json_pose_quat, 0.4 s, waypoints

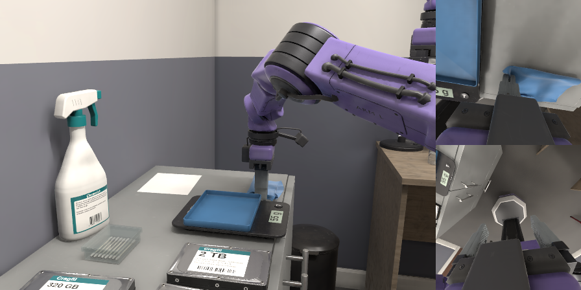R 356 -40 258, 0 0 -100, 0 -100 0, 94. L 628 148 13, 1 0 -100, 72 -69 0, 2. Camera -69 699 337, 83 -51 -23, -53 -85 0
{"right": {"position": [0.356, -0.040, 0.258], "rotation": [0.000, -1.000, 0.000, 0.000], "gripper": 0.094}, "left": {"position": [0.628, 0.148, 0.013], "rotation": [0.001, 0.920, 0.393, 0.003], "gripper": 0.002}}

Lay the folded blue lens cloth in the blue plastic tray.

{"left": {"position": [0.630, 0.146, 0.036], "rotation": [0.019, 0.919, 0.393, 0.011], "gripper": 0.003}}
